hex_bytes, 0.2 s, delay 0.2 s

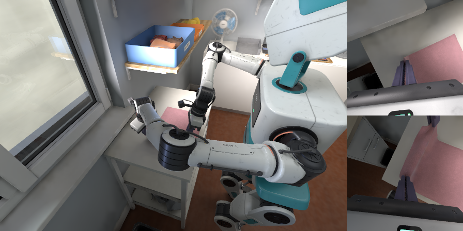R 39 646 543, -31 94 -15, 2 16 99, 3. L -164 647 612, -14 93 34, 60 -19 78, 5. Base. Camera 1545, -2 66 75, 100 2 0

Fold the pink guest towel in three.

7F08DB79D8007D495DFD08258D08177FD7F06B8F79800800800
